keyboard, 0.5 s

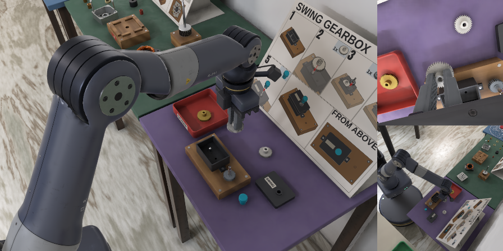R 72 649 581, 0 100 1, 47 1 -88, 13. Camera 1564, -5 75 66, 100 7 0

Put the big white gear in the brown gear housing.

> a51 r2 s33 x13
